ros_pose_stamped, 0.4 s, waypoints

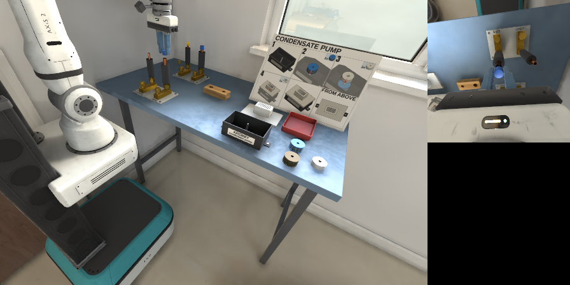R 414 -31 990, 0 0 -100, 0 100 0, 21. Camera -177 -624 1222, 67 36 -64, 54 -84 9
pose: {position: {x: 0.4144, y: -0.0312, z: 0.9904}, orientation: {x: -0.001, y: -1.000, z: 0.002, w: 0.001}}
gripper: {position: 0.0213}

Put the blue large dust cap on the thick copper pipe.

pose: {position: {x: 0.4133, y: -0.0315, z: 0.9858}, orientation: {x: -0.002, y: -1.000, z: 0.000, w: -0.002}}
gripper: {position: 0.0186}
